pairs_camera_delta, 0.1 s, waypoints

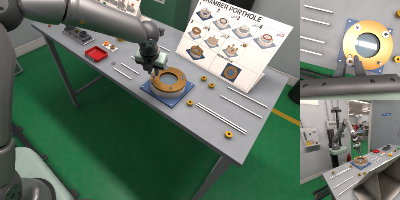R 14 -115 779, 11 37 92, 93 29 -22, 20. Base. Camera 621, 2 -65 -76

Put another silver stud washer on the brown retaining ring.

position x=+2 y=+0 z=+8 rotation rx=+0.4 ry=-0.3 rz=-0.5 grip=-2 | base forward=+0 left=+0 turn_left=+0.0
